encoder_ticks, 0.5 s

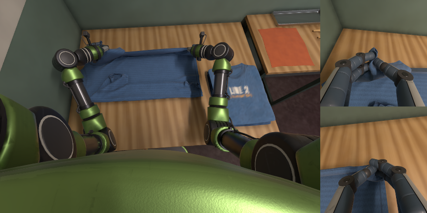R joints 2 13 97 49 -75 64, 697 -142 72, 74 10 -66, 14 -99 0, 0, tips 0 -1 144, 12 0 146, -12 9 147. L joints 27 4 119 55 -85 64, 606 344 145, 82 11 -57, 13 -99 0, 0, tips 0 6 143, 12 -7 145, -12 -8 145. Torso joints 551. Base. Camera 88 4 730, 35 2 -94, 7 -100 0
2069,2201,3150,2606,1193,2776,0,0,-1,144,12,0,146,-12,9,147,2354,2091,3398,2674,1084,2775,0,0,6,143,12,-7,145,-12,-8,145,551,0,0,2048

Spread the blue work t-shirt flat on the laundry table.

2076,2137,3189,2629,1230,2721,0,0,23,129,12,-19,135,-12,-14,136,2395,1980,3452,2710,1102,2691,0,0,-2,139,12,-1,142,-12,0,142,551,0,0,2048
